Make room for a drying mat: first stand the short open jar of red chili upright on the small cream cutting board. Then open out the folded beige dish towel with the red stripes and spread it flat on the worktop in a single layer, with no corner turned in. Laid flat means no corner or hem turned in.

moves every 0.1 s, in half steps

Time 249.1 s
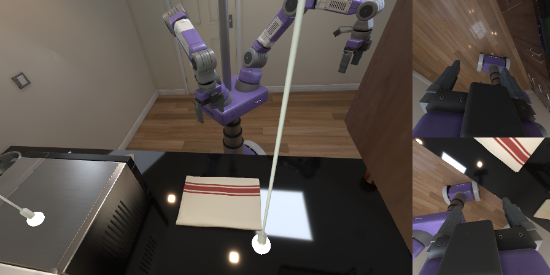C543 R489626417500600500419500442094e463549485 L649618470500600500419500442094e599559526

hold
L498510482496500497500
L495526456489502493500
L492538433483504490500
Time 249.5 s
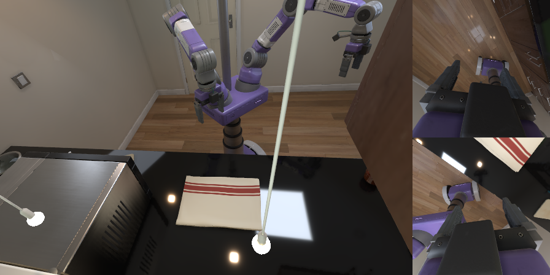C543 R489626417500600500419500442094e463549485 L648622464503600494418500443094e598559525

L492546418478504487500
L491550412476504487500
L489550413476506487500
L491550412476504485500
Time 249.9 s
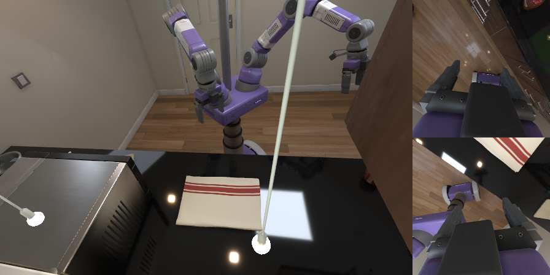C543 R489626417500600500419500442094e463549485 L646633445513597477416498446094e598561521

L491550410474504485500
L489548411474504485500
L489548411476506485500
L491548410476506485500
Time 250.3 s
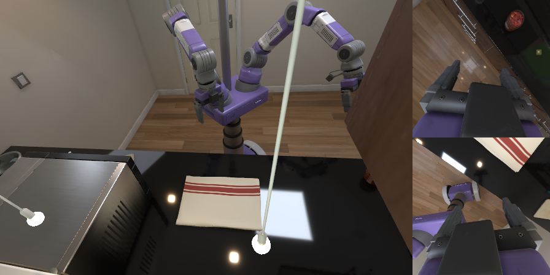C543 R489626417500600500419500442094e463549485 L644644426522589460414498449094e598565512

L489548411476504487500
L489548413476504487500
L491548412474504485500
L489546413474504485500
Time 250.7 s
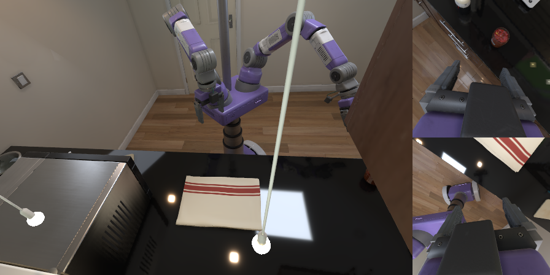C543 R489626417500600500419500442094e463549485 L641655406529578444412498452094e596573501

L489546413476504485500
L489546413476504485500
L489546413476506485500
L490542421476506487500
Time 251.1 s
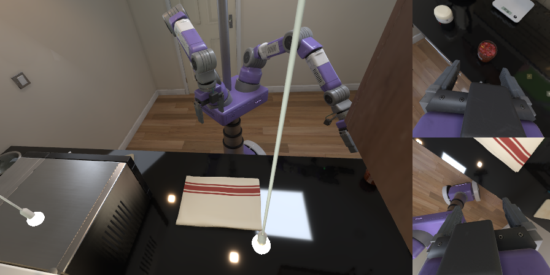C543 R489626417500600500419500442094e463549485 L639665387534563430410499456094e592585486

L492534435480504488500
L495520456487502492500
L498508482
hold
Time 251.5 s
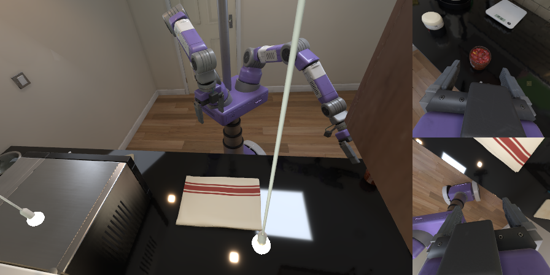C543 R489626417500600500419500442094e463549485 L638669380535556425410500457094e588595479

hold
L501502496
L510516481
L518532468
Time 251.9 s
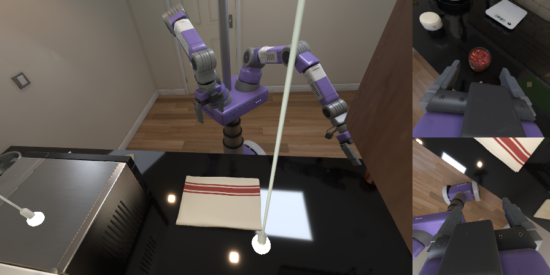C543 R489626417500600500419500442094e463549485 L639671377535556425410500457094e589598479

L522540463
L520536463
L516528468
L513522474
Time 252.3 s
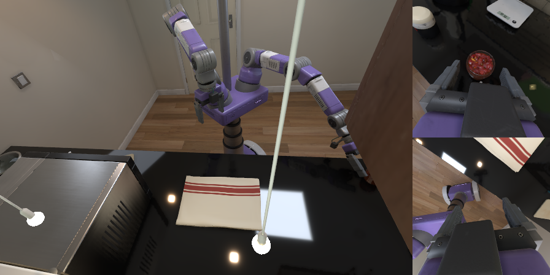C543 R489626417500600500419500442094e463549485 L643678369535556425410500457094e593614476

L511520476
L509518479
L507512489
hold
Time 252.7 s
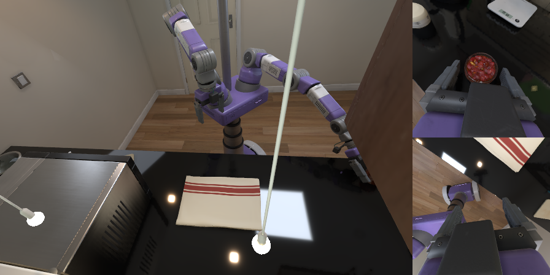C543 R489626417500600500419500442094e463549485 L645682366535556425410500457094e594628476

hold
L500498500
L500498498500500500460
L500500500500498500460
L500502500500498500460
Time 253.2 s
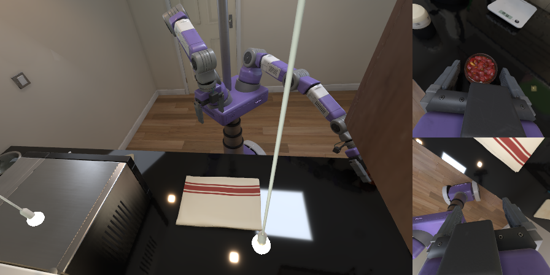C543 R489626417500600500419500442094e463549485 L645682366536556426410500457086e594628475

L500498500500500500460
L500500500500500500460
L500500500500500500490
L500500500500500500490
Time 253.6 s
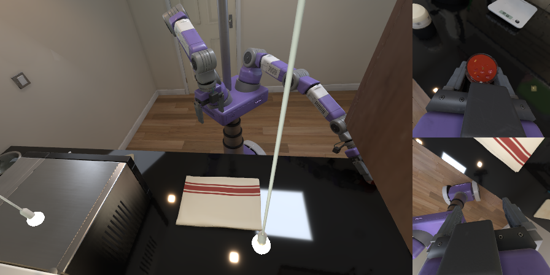C543 R489626417500600500419500442094e463549485 L645682366536556426410500456063e594628475

L500500500500500500490
hold
hold
hold
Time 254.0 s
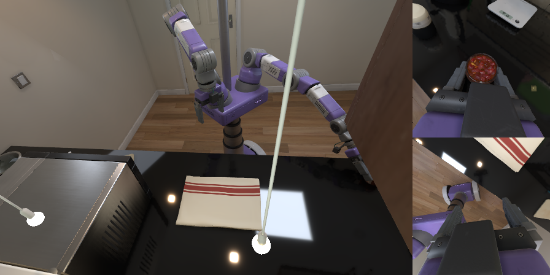C543 R489626417500600500419500442094e463549485 L645682366536556426410500456063e594628475

hold
L497466504
L487436510500502500500
L456432516498508500500
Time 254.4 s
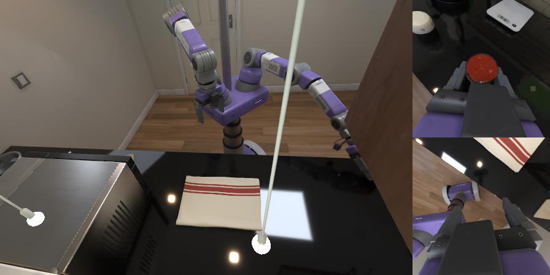C543 R489626417500600500419500442094e463549485 L644675367536556425410500457063e594618476

L420458524500514500500
L402476524500516500500
L396492523500516500500
L394500523500518500500
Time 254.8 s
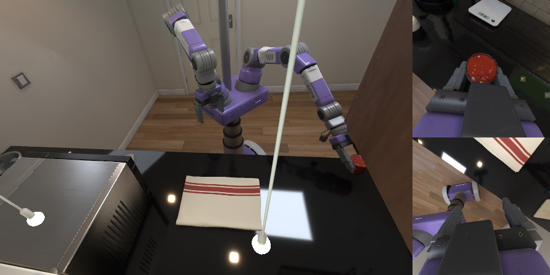C543 R489626417500600500419500442094e463549485 L624669372527556422405500467063e585596478

L394498521500520500500
L392498522500520500500
L392500522500518500500
L392500522500518500500
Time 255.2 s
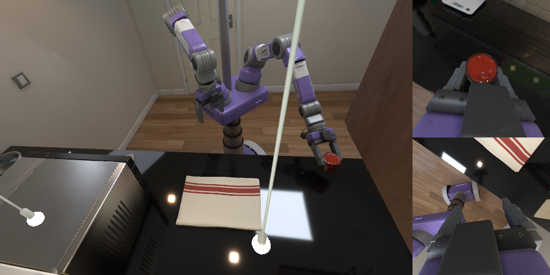C543 R489626417500600500419500442094e463549485 L603669377517556419402500480063e575586479

L394500523500518500500
L394500523500518500500
L392500524500520500500
L392500524500520500500
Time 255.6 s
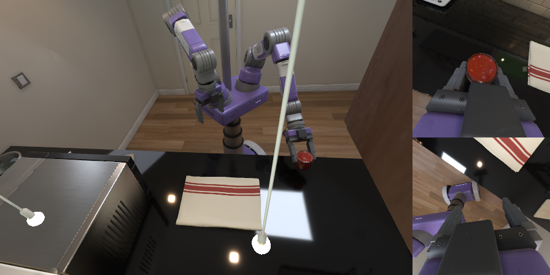C543 R489626417500600500419500442094e463549485 L576669383504556417400500495063e566581481

L394498523500518500500
L394498523500518500500
L392500526500518500500
L392500526500518500500
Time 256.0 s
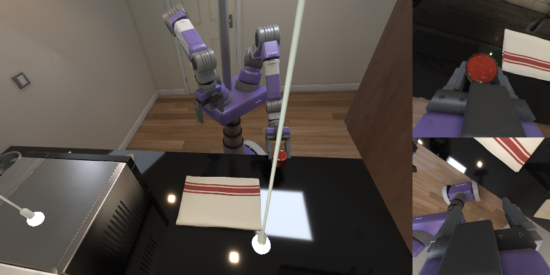C543 R489626417500600500419500442094e463549485 L553669388492556417400500509063e556577483

L394502525500518500500
L402510522500518500500e452502504
L416522519500516500500
L449540512
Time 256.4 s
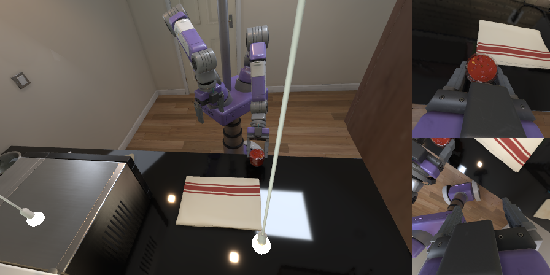C543 R489626417500600500419500442094e463549485 L531672393482556419403500522063e545578484

L482554504
L498546500
L500528500
L500512502
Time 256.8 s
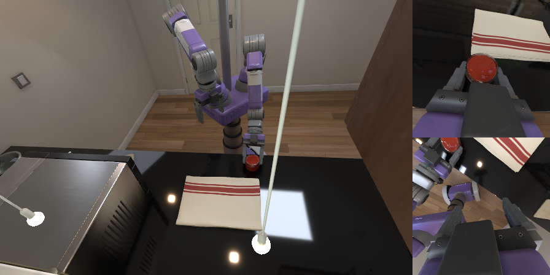C543 R489626417500600500419500442094e463549485 L529681394481556419403500523063e542584480

hold
hold
hold
hold
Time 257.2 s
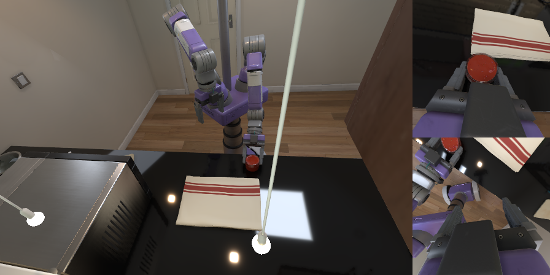C543 R489626417500600500419500442094e463549485 L529681394481556419403500523063e543584480

L500502502500502500529
hold
hold
hold
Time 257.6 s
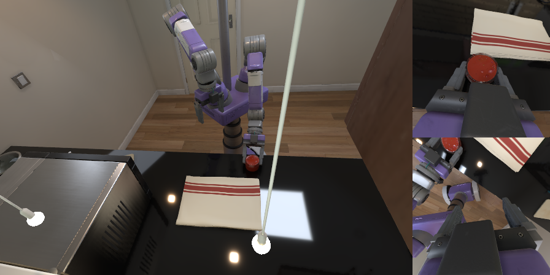C543 R489626417500600500419500442094e463549485 L529682394480556419403500524067e543584479

hold
hold
hold
L500500498
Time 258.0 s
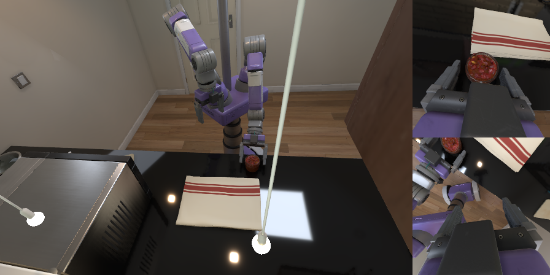C543 R489626417500600500419500442094e463549485 L529682394480556419403500524092e543584479

hold
hold
R508506497498502498500 L507478523
R515514494496504499500 L514454545502498500496
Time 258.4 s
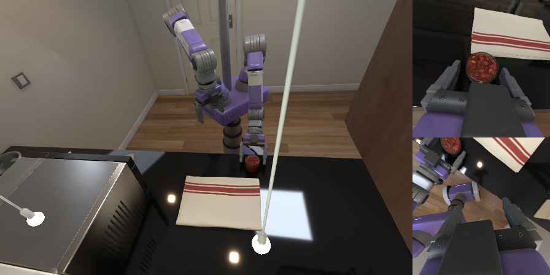C543 R489627417501600499418500442094e463549485 L529680396480556420403500524092e544582481

R527524493494508497500 L527440553504498500500
R537534487489510495500 L540440547508500499484
R550548482485514494500 L565452518516498496500
R562556476483518492500 L585468489526498495472
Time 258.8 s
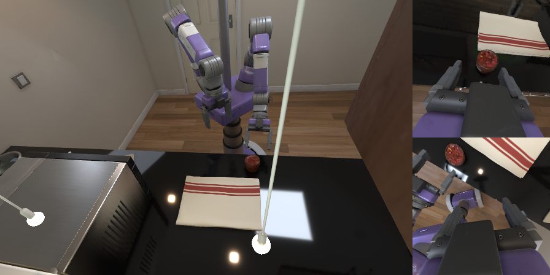C543 R497634414503600491414499449094e464549481 L538668405482561423403500523080e552569490

R565560474483518492500 L596478476530498494500
R567560475481518492500 L599480473528496495487
R565560476481518492500 L597478472528496495500
R564560476481518490500 L596476474528496495488
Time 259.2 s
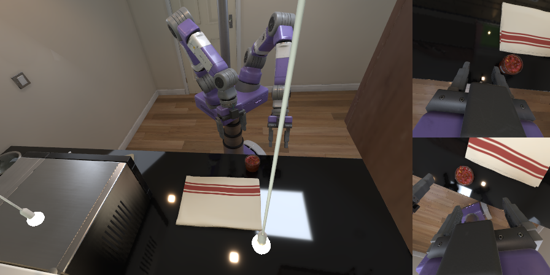C543 R512648408506597477407497462094e469551471 L559663399487577438402499520053e577570492

R563560474481520490500 L597476474528496495500
R564558476481518492500 L594480476528496495492
R556550479483516492500 L580484480526498495500
R544538484487512492500 L561486484520498496500
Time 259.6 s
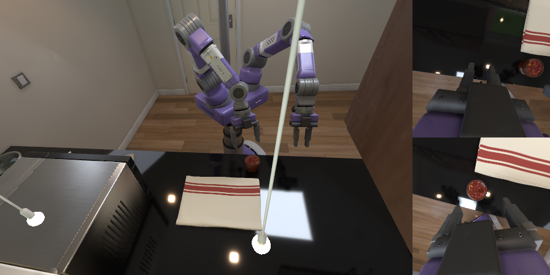C543 R525660403508593464403499475094e478555459 L580658393492589454402500518032e589579490

R525522491491506495500 L533492492
L510498499
L500500502502500500500
R498498500500500500500 L500500500
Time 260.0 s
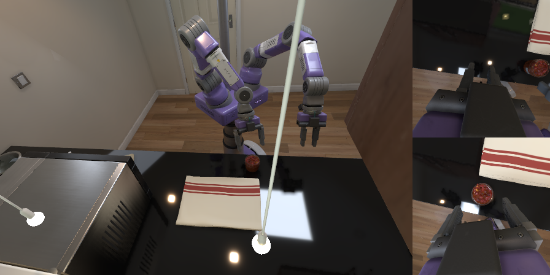C543 R528663402509591460402500478094e481556456 L584657393493591458401500517032e590581488

hold
hold
R501526490
R501554480
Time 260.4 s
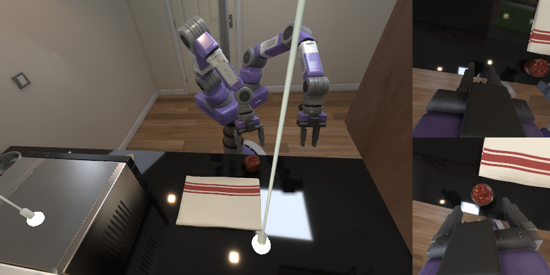C543 R528665401509591460402500478094e482557455 L584657393493591459401500517032e590582488

R503566473
R503564475
R501556480
R502546482
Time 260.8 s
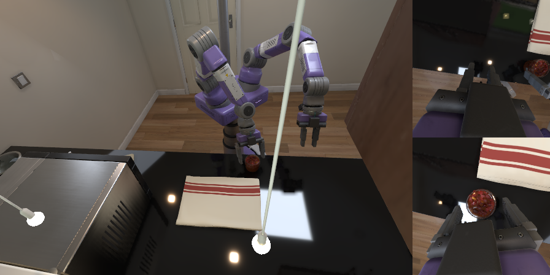C543 R529679396509591460402500478094e489564445 L584657392493591459401500517032e590582488

R504540483
R504534483
R501520492
hold
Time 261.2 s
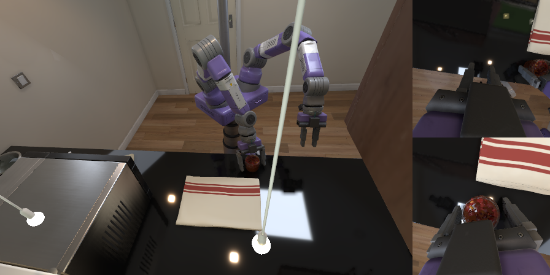C543 R529686393509591460402500478094e492569439 L584657392493591459401500517032e590582488

hold
hold
R500500498500500500460
R500500498500500500460
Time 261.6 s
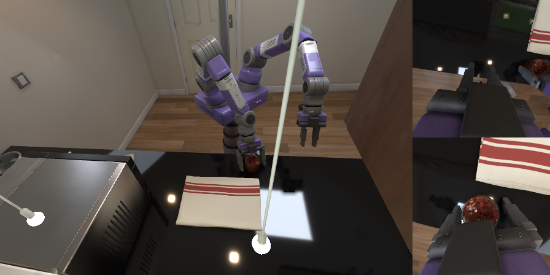C543 R529686393509591460402500478094e492569440 L584657392493591459401500517032e590582488

R500500500500500500460
hold
R500500500500500500460
R500500500500500500460
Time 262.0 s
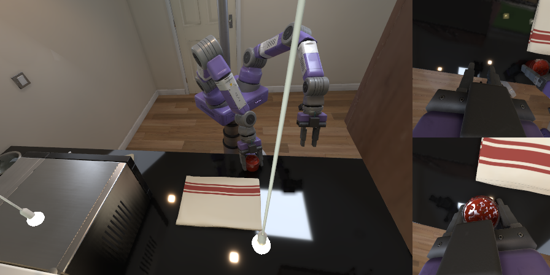C543 R529686393509591460402500478068e492569439 L584657392493591459401500517032e590582488

R500500500500500500490
R500500500500500500490
R500500500500500500490
hold
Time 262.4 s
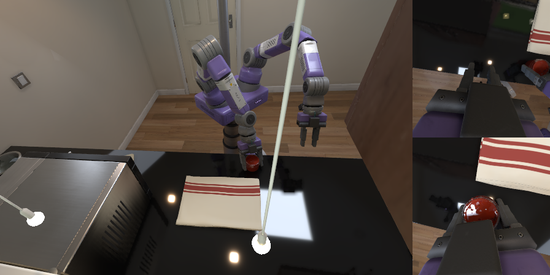C543 R529686393509591460402500478068e492569439 L584657392493591459401500517032e590582488

hold
hold
hold
R500466500
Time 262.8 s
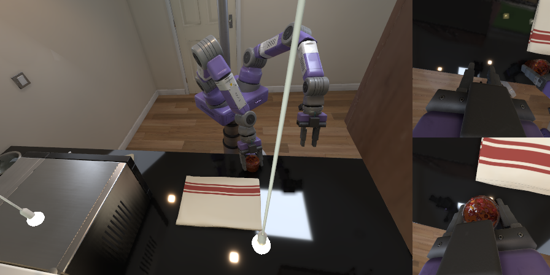C543 R529686393509591460402500478068e492569439 L584657392493591459401500517032e590582488

R496434500500502500500
R474422503500504500500
R446430505500508500500
R418456506500512500500
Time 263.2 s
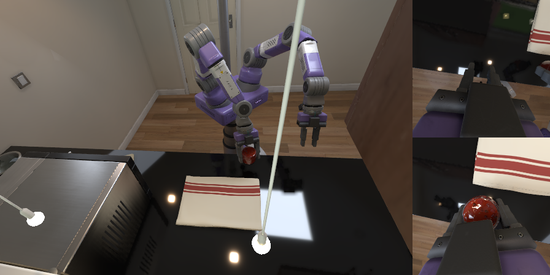C543 R523671394508591460402500481068e484560450 L584657392493591459401500517032e590582488

R402484508500516500500
R396496509500516500500
R396498509500516500500
R394498509500516502500
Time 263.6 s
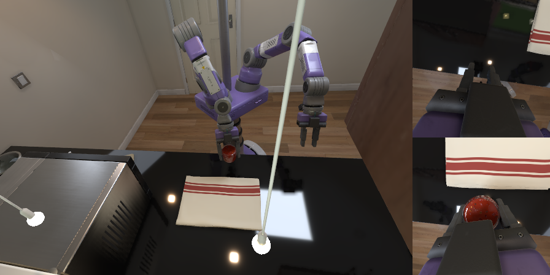C543 R501669395503591459400501493067e474556457 L584657392493591459401500517032e590582488

R394498509500516502500
R396496509500516500500
R397496511500516500500
R395496511500518500500
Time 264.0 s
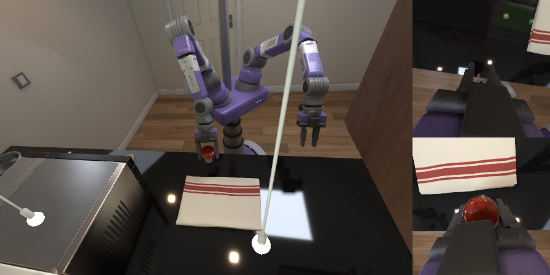C543 R478669397498591459400500505067e467554464 L584657392493591459401500517032e590582488

R394498509500518502500
R396498509500516502500
R396496509500516500500
R396494509500516500500
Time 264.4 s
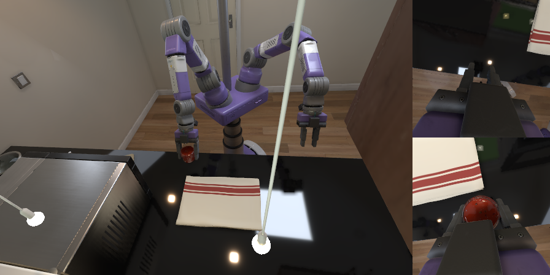C543 R455669400493591460402500518068e462554467 L584657392493591459401500517032e590582488

R400496508500514500500
R398498509500514500500
R395500511500516502500
R395500511500516502500
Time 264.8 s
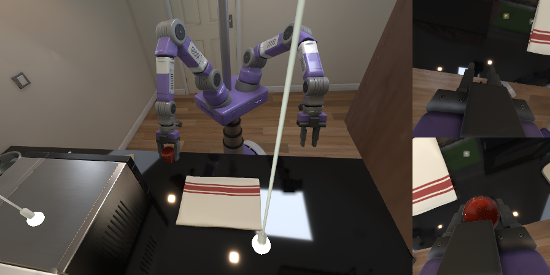C543 R432668402488591461405500530068e457556468 L584657392493591459401500517032e590582488

R394500509500516500500
R395500511500516500500
R395500511500516500500
R395502511500516500500
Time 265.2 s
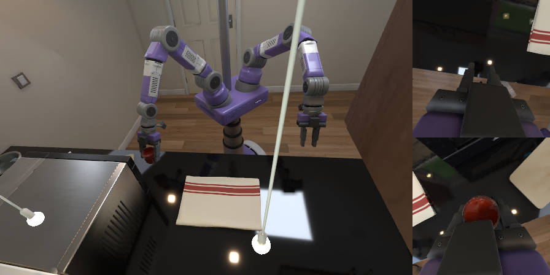C543 R409669404483592463409500541068e449560467 L584657392493591459401500517032e590582488

R394502509498516500500
R394502509498516502500
R396502509500516502500
R397502511500516500500
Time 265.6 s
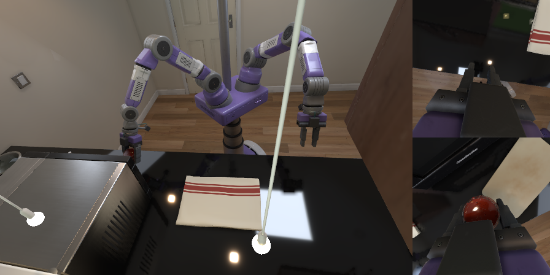C543 R386669406479591465415500552068e440568465 L584657392493591459401500517032e590582488

R397502511500516500500
R397502511500516502500
R398504509500516502500
R410516507498514502500
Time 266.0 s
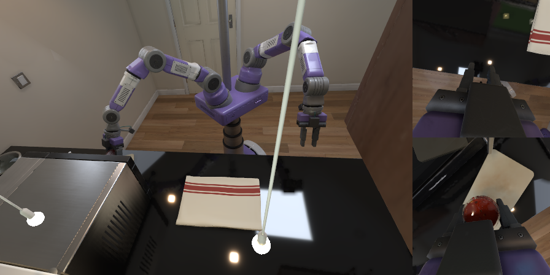C543 R363671408475592469422500562068e430578463 L584657392493591459401500517032e590582488

R428532505498512502500
R456546505
R486554502500502500500
R500544498
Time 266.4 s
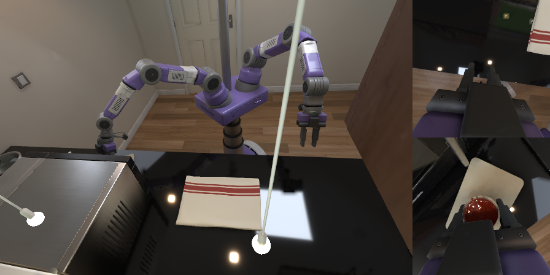C543 R352680409473591470425500566068e424590461 L584657392493591459401500517032e590582488

R502528498
R502512500
hold
hold
